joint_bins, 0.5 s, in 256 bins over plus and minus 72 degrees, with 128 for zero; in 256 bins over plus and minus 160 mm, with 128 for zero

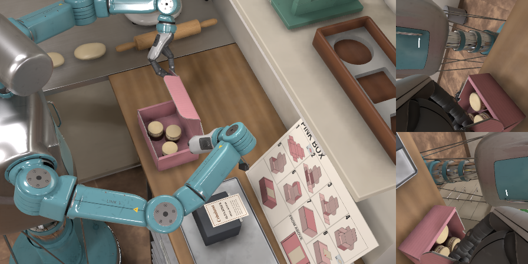R joints 77 31 -61 66 -68 97 35, 525 -141 1080, 32 57 -76, -94 27 -19, 0, tips 16 37 124, 22 49 125, 7 50 125. L joints 80 32 -67 64 116 -96 -147, 527 144 1079, 30 -56 -77, 95 25 19, 0, tips 16 -39 123, 20 -51 125, 5 -51 125. Torso joints 381. Base. Camera 133 -862 2353, 26 50 -83, 92 -38 6

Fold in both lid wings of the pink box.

120 143 130 159 122 101 165 0 129 129 128 128 128 128 128 128 128 123 145 128 161 124 157 164 0 128 128 128 128 128 128 128 128 128 129 128 128 128
